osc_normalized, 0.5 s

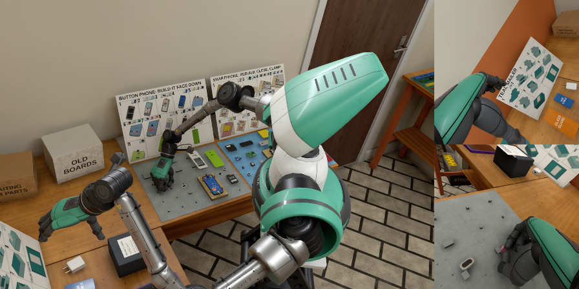R 413 -336 818, -20 10 -97, 46 89 -1, 0, tips 18 34 105, 19 53 107, 7 43 74, -9 40 66, -21 39 60. L 530 277 1293, 0 0 -100, -100 0 0, 96, tips 15 12 123, 21 -106 124, 4 -106 125, -13 -107 122, -28 -104 102. Base. Camera 237 854 2098, 0 -76 -64, -99 -8 11

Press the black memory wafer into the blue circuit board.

[0.002, -0.002, 0.014, 0.000, 0.000, 0.000, 1.00, 0.000, 0.008, -0.004, 0.001, -0.004, -0.009, 0.001, 0.001, -0.026, 0.001, 0.000, -0.026, 0.004, 0.003, -0.022, 0.000, 0.000, 0.000, 0.000, 0.000, 0.000, -1.00, 0.000, 0.000, 0.000, 0.000, 0.000, 0.000, 0.000, 0.000, 0.000, 0.000, 0.000, 0.000, 0.000, 0.000, 0.000, 0.000, 0.000, 0.000]
